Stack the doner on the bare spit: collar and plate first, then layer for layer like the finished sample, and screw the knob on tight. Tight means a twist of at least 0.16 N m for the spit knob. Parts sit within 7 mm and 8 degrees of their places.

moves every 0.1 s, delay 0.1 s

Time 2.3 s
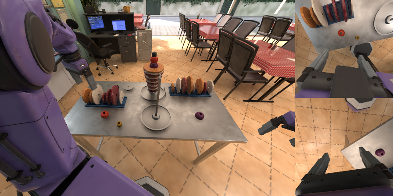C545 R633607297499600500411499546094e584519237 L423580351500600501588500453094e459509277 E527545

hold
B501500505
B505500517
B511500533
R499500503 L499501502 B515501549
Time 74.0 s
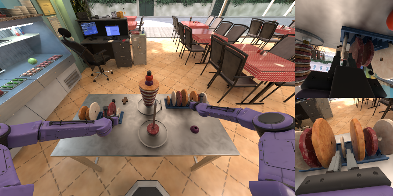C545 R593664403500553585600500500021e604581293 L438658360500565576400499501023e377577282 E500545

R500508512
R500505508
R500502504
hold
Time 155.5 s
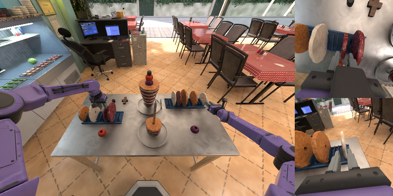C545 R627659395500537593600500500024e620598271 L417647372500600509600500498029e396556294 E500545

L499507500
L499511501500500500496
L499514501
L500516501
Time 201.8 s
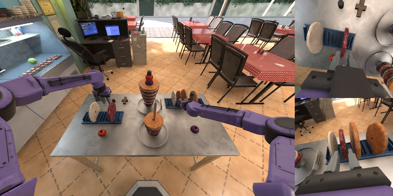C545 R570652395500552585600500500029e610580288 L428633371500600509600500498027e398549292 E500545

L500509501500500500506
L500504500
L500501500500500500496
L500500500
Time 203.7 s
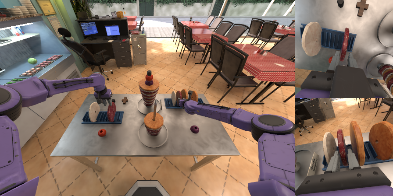C545 R570657403500553585600500500027e604584293 L428638372500600509600500498029e399551294 E500545

hold
hold
R500499500500500500492
hold
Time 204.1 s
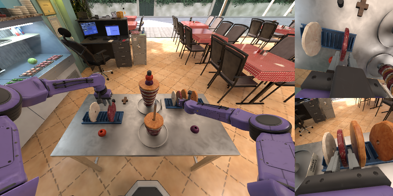C545 R570658404500552585600500500027e603585294 L428638372500600509600500498029e399551294 E500545

R500500500500500500492
hold
R500500500500500500493
hold
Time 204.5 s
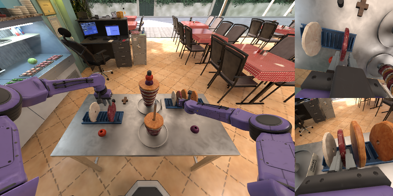C545 R570657404500552585600500500016e603584294 L428638372500600509600500498029e399551294 E500545

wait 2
R500496499
R500490499
R500478497
R500469495501499499500
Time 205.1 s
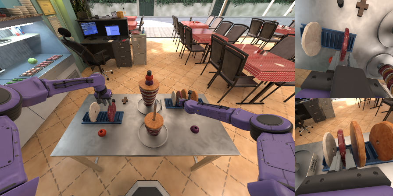C545 R570656404500553585600500500016e604583294 L428638372500600509600500498029e399551294 E500545

R500460488501498499500
R500455482502496499500
R499452475503493499500
R499451471504491498500
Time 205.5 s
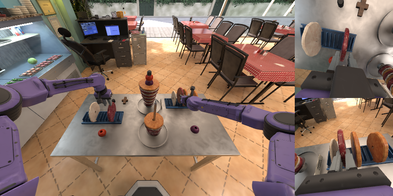C545 R570643400499553585600499502016e609575289 L428638372500600509600500498029e399551294 E500545

R498452468505489498500
R496454468506488497500
R493460472508486496500
R491466477509484495500
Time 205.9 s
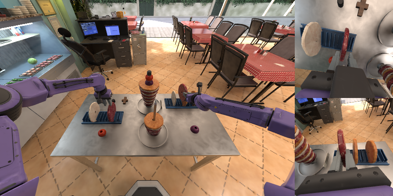C545 R569626389489548587599496515016e619568276 L428638372500600509600500498029e399551294 E500545

R490473482510482494500
R490477484510482494500
R489479485510482494500
R489479485511482494500
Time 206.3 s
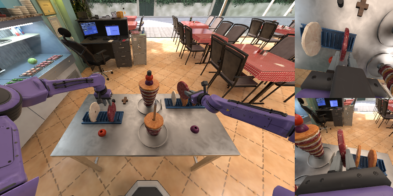C545 R566615381473540588593486535016e624568266 L428638372500600509600500498029e399551294 E500545

R489479485511481494500
R490479485511481494500
R490479484510482495500
R489480483510482495500
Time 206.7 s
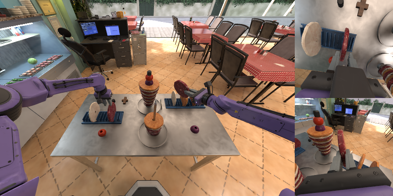C545 R562608376455531584580473554016e627568259 L428638372500600509600500498029e399551294 E500545

R489480483511482494500
R489481484511482494500
R489481484511482494500
R490482484511483494500
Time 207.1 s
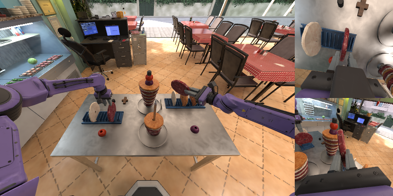C545 R558601369438525575563460566016e627564256 L428638372500600509600500498029e399551294 E500545

R491483484513484494500
R491485485515485495500
R491487485517487496500
R491489486517488496500
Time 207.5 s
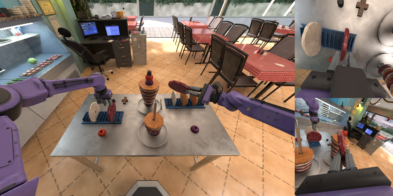C545 R554595364425519563545444570016e628564254 L428638372500600509600500498029e399551294 E500545

R491490486518489496500
R491490486518489496500
R491490485518489496500
R491490485518489496500
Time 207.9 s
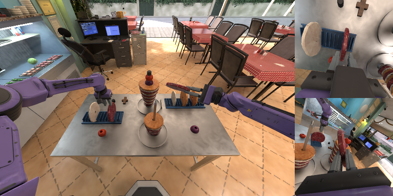C545 R550591359417511555531427561016e629569253 L428638372500600509600500498029e399551294 E500545

R491490485518489496500
R492490485519489496500
R492490485519488497500
R491491485518489497500
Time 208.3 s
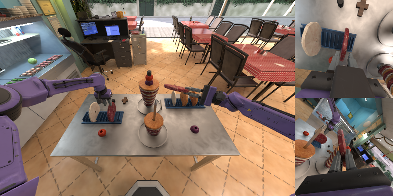C545 R547587353410504544518413546016e629571253 L428638372500600509600500498029e399551294 E500545

R491491485517489496500
R491491485518489496500
R491492484518489496500
R489493485518489497500
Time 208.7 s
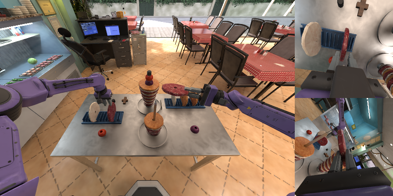C545 R544584347405501530508404526016e628570254 L428638372500600509600500498029e399551294 E500545

R484495486515490497500
R478499486513492498500
R470503487509494499500
R464507487506496500500
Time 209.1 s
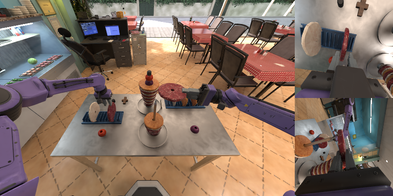C545 R538583342402500518501400506016e627568257 L428638372500600509600500498029e399551294 E500545

R461509489503498500500
R464509490502499500500
R472507493
R482505495
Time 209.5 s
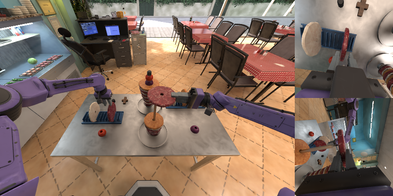C545 R524586338401500514500400500016e625566263 L428638372500600509600500498029e399551294 E500545

R491503498
R497500499500500501500
hold
hold
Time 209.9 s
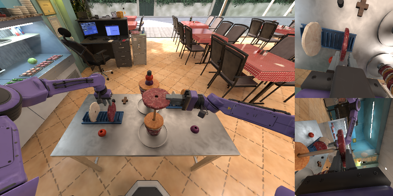C545 R519587337401500514500400500016e624566265 L428638372500600509600500498029e399551294 E500545

hold
R500500500
R499500501
R499502501
R499505501
R499509501
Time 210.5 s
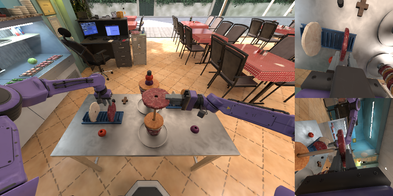C545 R519588337401500514500400500016e624565266 L428638372500600509600500498029e399551294 E500545

R500513501
R500517500
R500521499
R500522499
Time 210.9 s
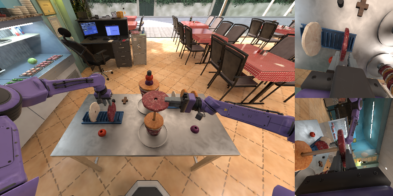C545 R519593338401500514500400500016e623567268 L428638372500600509600500498029e399551294 E500545

R499523499
R499526499
R499529499
R500535500
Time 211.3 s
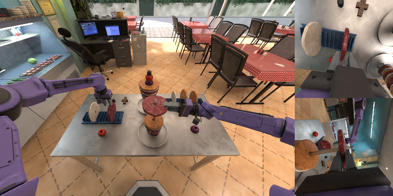C545 R518603337401500513500400500016e622569270 L428637372500600509600500498029e399551294 E500545

R501540501
R501543501
R500542500
R499538499
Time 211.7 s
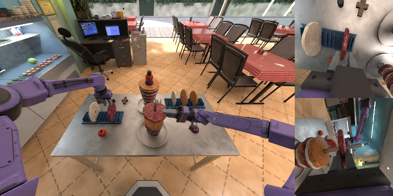C545 R519618337401499513501400500016e621574275 L428638372500600509600500498029e399551294 E500545

R500533499
R500526499
R500518500
R499510500
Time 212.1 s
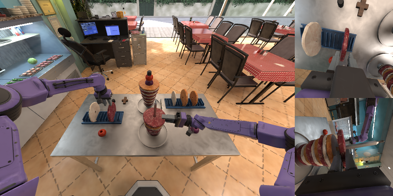C545 R519630337401500513500400500016e618580279 L428638372500600509600500498029e399551294 E500545

hold
R499501500
hold
hold
R500499500
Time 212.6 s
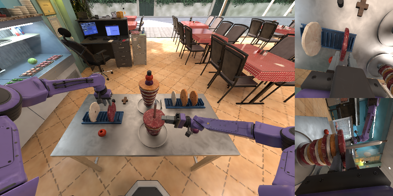C545 R519632337401500513500400500016e617581280 L428638372500600509600500498029e399551294 E500545

hold
R500499500500500500515
R500497500500500500508
R500496500
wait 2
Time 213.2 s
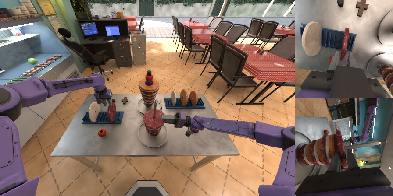C545 R519631338401500513500400500024e617581280 L428637372500600509600500498029e399551294 E500545

R502500500
R506500499
R512500498
R518499497
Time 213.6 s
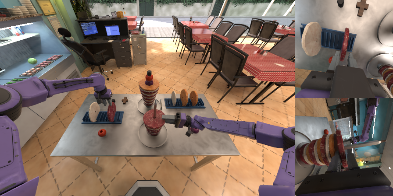C545 R520631337401500513500400500024e618580279 L428638372500600509600500498029e399551294 E500545

R521499497
R520499497
R515499498
R510499499
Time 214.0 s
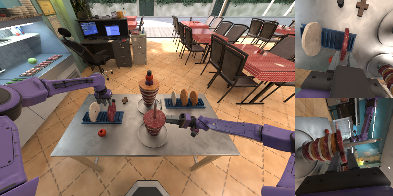C545 R526631336401500514500400500024e620580275 L428638372500600509600500498029e399551294 E500545

R505500500
hold
hold
hold
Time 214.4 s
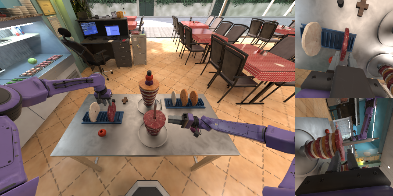C545 R529631336401500513500400500024e621580274 L428638372500600509600500498029e399551294 E500545

R501499500
R504499499
R510498498
R515498498
R514498498
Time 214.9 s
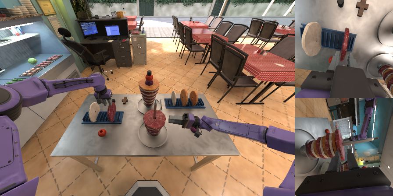C545 R531630336401500513500400500024e622579273 L428638372500600509600500498029e399551294 E500545

R510498499
hold
hold
R500500500
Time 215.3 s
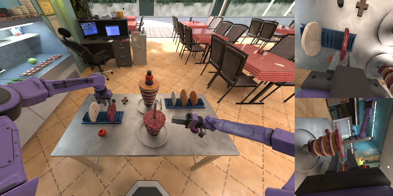C545 R535630336401500513500400500024e623579270 L428638372500600509600500498029e399551294 E500545

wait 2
R500500500
R499502503497501500500
R497505507492503498500
R496508513486506496500e499500504
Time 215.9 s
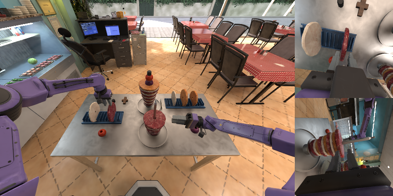C545 R535630336401500514500400501024e623579271 L428638372500600509600500498029e399551294 E500545

R495511519480508494500e499499503
R495514524475512493500e497499505
R496517529470516493500e496497507
R498519534467521493500e496497508
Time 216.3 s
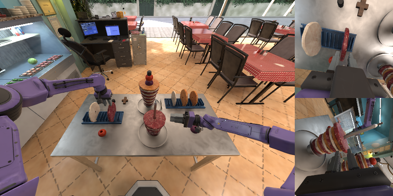C545 R533634342403511522495403525024e622579272 L428638372500600509600500498029e399551294 E500545

R501520537465525494500e495496508
R505520540464530495500e494495510
R510518541464535497500e494495509
R515514542466540500500e493495510
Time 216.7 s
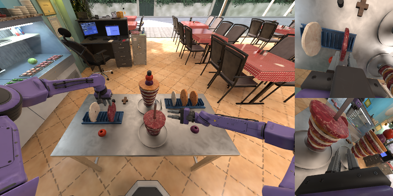C545 R533642356414531540503424565024e620578276 L428638372500600509600500498029e399551294 E500545

R519510541470543503500
R523505539474546506500e493495510
R525500535478547509500e493495510 Le498501500
R527495532483547512500e493496509
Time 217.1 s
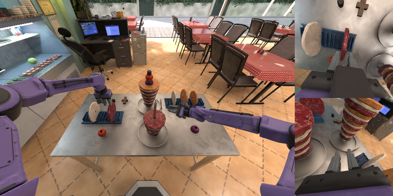C545 R540646371440550562544455578024e617576280 L428638372500600509600500498029e399551294 E500545

R528492527488546514500e492496509
R527487523493543515500e493496508
R524486518496539515500e493497508
R521485514499534514500e494496507
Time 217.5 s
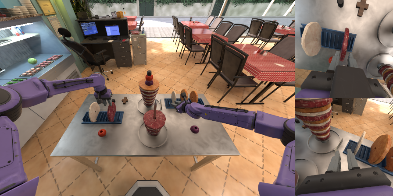C545 R550644382473556578587479545024e614574283 L428638372500600509600500498029e398552294 E500545

R518487509500529512500e494497506
R514489506502523510500e495498505
R510492504502517507500
R506494503501510505500
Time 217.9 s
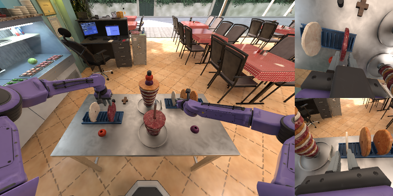C545 R557639386495554584600496508024e612573285 L428638372500600509600500498029e398552294 E500545

hold
hold
hold
R500500500
R500503501
